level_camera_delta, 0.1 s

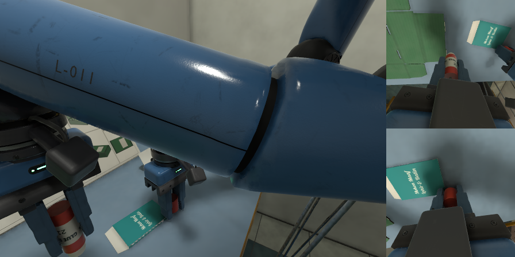R -51 304 308, 0 100 0, 67 0 74, 26. L -160 197 162, 2 100 3, 67 -4 74, 24. Base. Camera 321, -1 35 94, 100 2 0

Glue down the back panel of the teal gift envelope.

R500502501500500500474 L500500500500500500476 B500500500
